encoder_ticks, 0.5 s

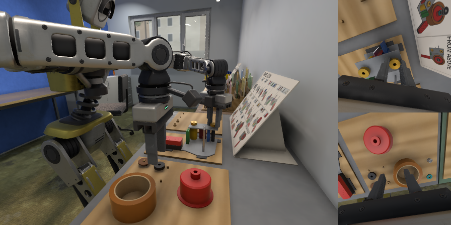R joints 95 61 -99 111 -89 85 -131, 410 -267 124, 0 0 -100, 1 -100 0, 44. L joints 83 16 -89 72 -96 87 -65, 515 61 81, 0 0 -100, 86 -52 0, 24. Torso joints 380. Base. Camera 542 -583 323, -29 91 -30, 95 30 -2
3130,2746,922,3316,1031,3015,561,44,2989,2234,1030,2869,953,3035,1307,24,380,0,0,2048

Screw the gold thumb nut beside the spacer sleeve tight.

3131,2746,922,3316,1031,3015,562,44,2990,2232,1030,2867,953,3035,1293,39,380,0,0,2048
